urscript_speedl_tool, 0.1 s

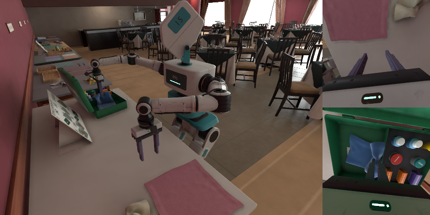R -536 586 1365, 0 100 0, -63 0 77, 10. L -77 581 614, 1 100 0, -83 1 -56, 70. Base. Camera 1500, -2 48 88, 100 3 0

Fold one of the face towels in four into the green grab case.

speedl(in_tool([-0.012, -0.067, 0.013, -0.17, -0.01, 0.28]), a=5) # right
rq_move(244) # right
speedl(in_tool([0.000, 0.000, 0.000, 0.00, 0.00, 0.00]), a=5) # left
rq_move(116) # left
set_base([0.000, 0.000, 0.00])
